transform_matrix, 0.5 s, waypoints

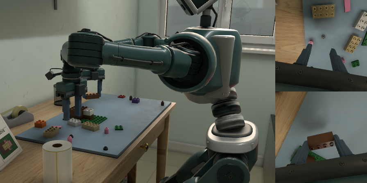R 536 -117 84, 0 0 -100, -67 -74 0, 63. L 430 229 102, 0 0 -100, -17 -98 0, 48. Base. Camera -134 1160 449, 32 -92 -23, -94 -34 4
right matrix: 0.741 -0.671 -0.002 0.536 -0.671 -0.741 0.000 -0.117 -0.002 0.001 -1.000 0.084; gripper: 0.063
left matrix: 0.985 -0.175 0.000 0.430 -0.175 -0.985 -0.003 0.229 0.001 0.002 -1.000 0.102; gripper: 0.048
base: 0.000 0.000 0.000

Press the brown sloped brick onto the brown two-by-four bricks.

right matrix: 0.946 -0.324 -0.003 0.539 -0.324 -0.946 0.001 -0.038 -0.003 0.000 -1.000 0.090; gripper: 0.053
